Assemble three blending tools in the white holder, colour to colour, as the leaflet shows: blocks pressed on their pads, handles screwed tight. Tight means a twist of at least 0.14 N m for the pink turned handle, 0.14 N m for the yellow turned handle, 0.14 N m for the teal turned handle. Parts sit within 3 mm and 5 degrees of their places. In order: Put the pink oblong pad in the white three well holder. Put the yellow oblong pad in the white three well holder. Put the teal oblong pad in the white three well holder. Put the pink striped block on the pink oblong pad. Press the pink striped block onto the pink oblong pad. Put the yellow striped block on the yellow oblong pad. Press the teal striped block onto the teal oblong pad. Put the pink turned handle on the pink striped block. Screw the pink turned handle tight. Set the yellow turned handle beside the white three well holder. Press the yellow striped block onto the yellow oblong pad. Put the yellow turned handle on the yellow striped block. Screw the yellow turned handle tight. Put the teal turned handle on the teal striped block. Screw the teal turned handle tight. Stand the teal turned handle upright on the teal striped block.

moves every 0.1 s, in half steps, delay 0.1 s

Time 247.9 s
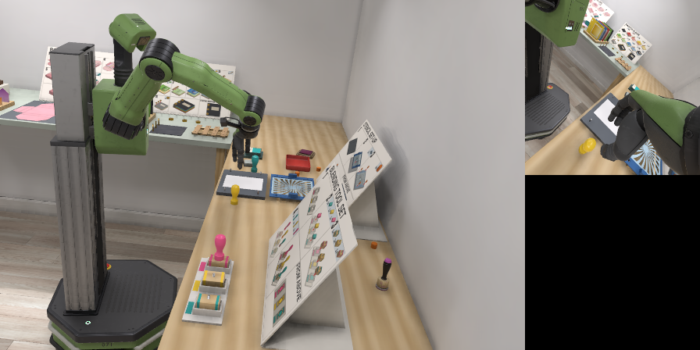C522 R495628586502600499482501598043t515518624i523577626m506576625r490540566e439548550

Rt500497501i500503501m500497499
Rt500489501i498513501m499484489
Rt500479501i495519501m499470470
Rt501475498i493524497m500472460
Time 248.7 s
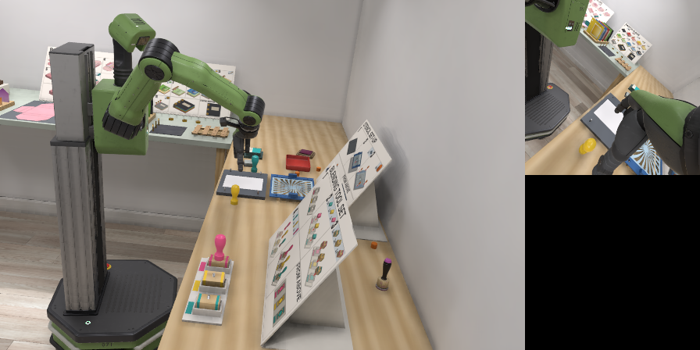C522 R495628586502600499483501598071t516488623i516606624m506544577r490540566e439548550

Rm500500498
hold
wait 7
R499516499501498501500t499508502i499492502
R497532497503494503500t499514502i499486502
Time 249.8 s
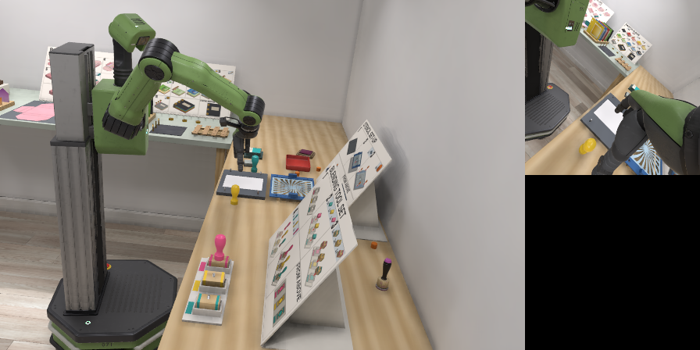C522 R495628586502600499482501598072t516488623i516606624m506544574r490540566e439548550

R497544497501492501500t500516501i500484501
R501546499500492500500t500511500i500488500
R501538499500494500500t500509499i500490499
R501528499500496500500t500512500i500488500
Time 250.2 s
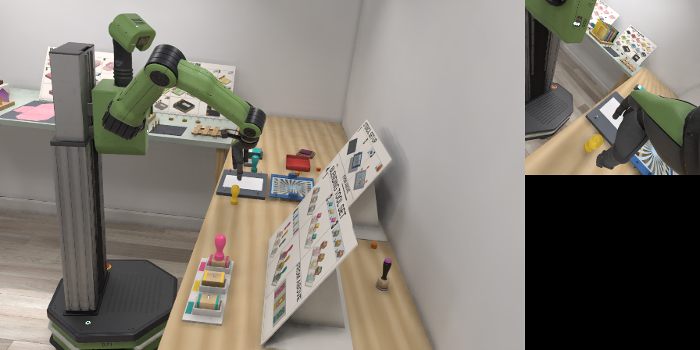C522 R494637586500600500477500597046t515504625i515588625m506544574r490540566e443551550

R501514499t500503500i500498500
Rt501511500i501491500m500500499r500500499
Rt500501500i500497500m500500501r500499500
Rt500503500i500496500m500500501r500499500
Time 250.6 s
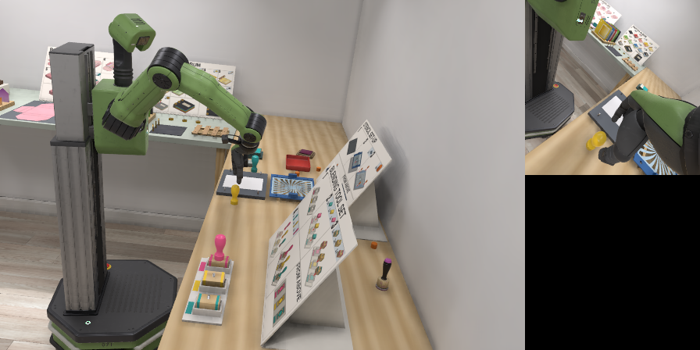C522 R494640586501600500476500597032t516514625i515578625m506544574r490540566e445553550

Rt499500500i500498500m500500501r500500501
Rt500514498i501485498m500500498r500501498
R499504501t500503500i500497500m500500499r500501500
R500510503500502500500i499503500
R500516503500506500500m500500501
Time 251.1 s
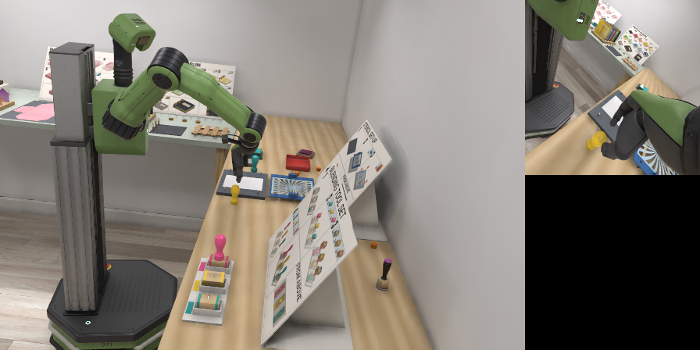C522 R494640586501600500476500597018t515522624i516568625m506543573r490541565e445553550

R499522504501508501500
R497526503501506501500
R499528501499504501500
R500528500
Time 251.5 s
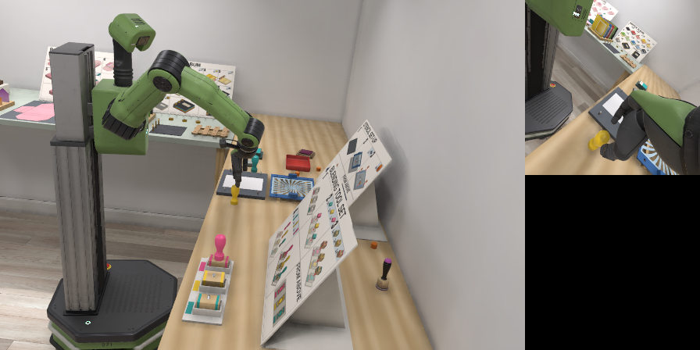C522 R494644586500600501480499598027t515518625i515576625m506543574r490541566e446555548

R499524501
R497518500
R497512500
R497508500
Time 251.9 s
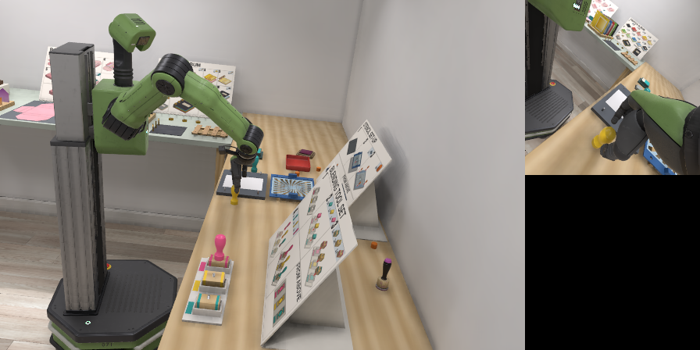C522 R494649586500600500481500598027t515518625i515576625m506543574r490541566e448557548

hold
R500502500
Rt500506500i500496500
hold
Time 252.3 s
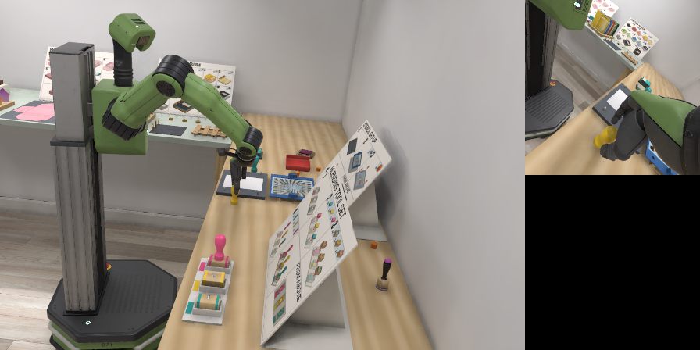C522 R494650586500600500481500598027t515518625i515576625m506543574r490541566e448557548

Rt500506500i500495500
Rt500505500i500495500
Rt500505500
Rt500505500i500495500
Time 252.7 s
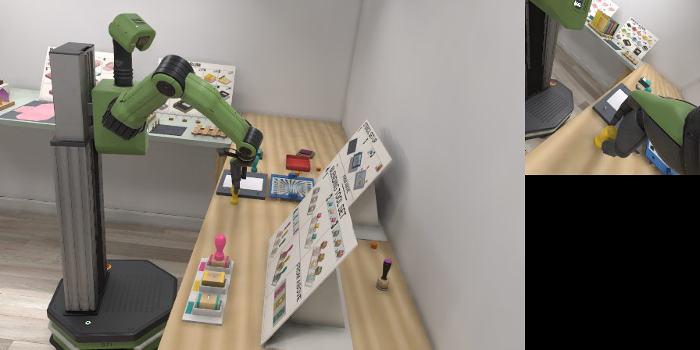C522 R494650586500600500481500598018t515524625i515571625m506543574r490541566e448557548

Rt500505500i500495500
Rt500501500i500499500
Rt500506498i501495499m500500499r500500499
Rt501511497i502490498m500500497r500500497
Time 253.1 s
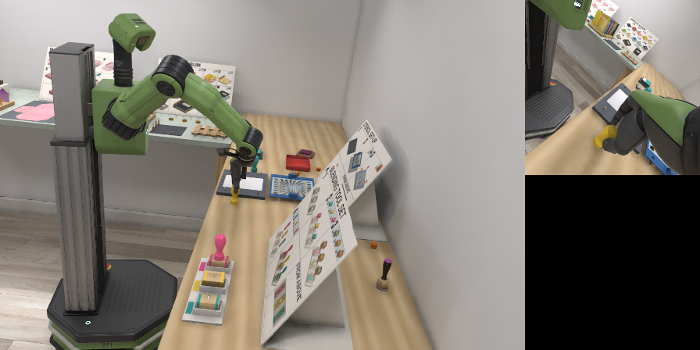C522 R494650586500600500481500598014t515527625i515569626m506543574r490541566e448557548

Rt501513496i502487496
Rm500500497r500500497
Rt501513496i501487496m500500497r500500497
Rm500500497
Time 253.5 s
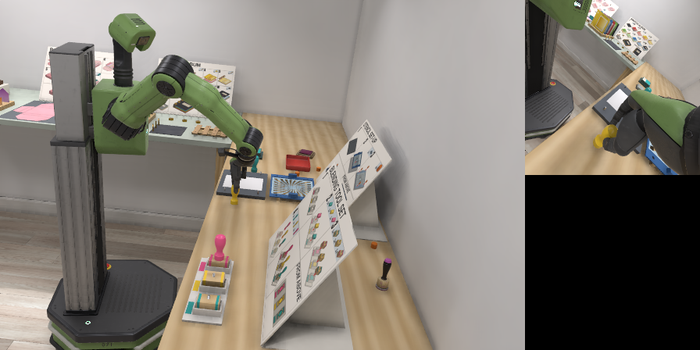C522 R494650586500600500481500598012t515529624i516567625m506544571r490541563e448557548

Rt501513497m500500497r500500497
hold
Rm500500497r500501497
R500494500
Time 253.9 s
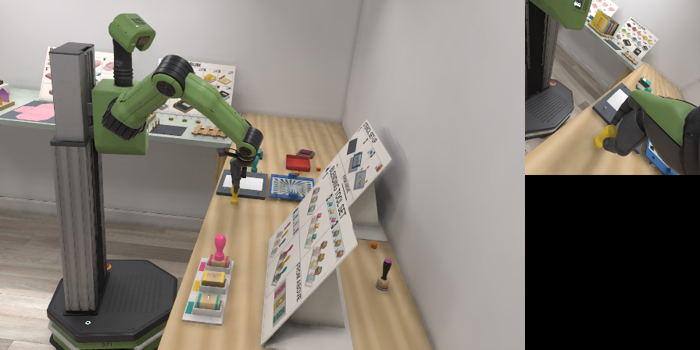C522 R494650586500600500481500598012t515529624i515567625m506544568r490541559e448557548

R499482501501500501500m500500497r500501498
R503466500
R509448497500500497500m500501498r500501498
R524444485499500496500
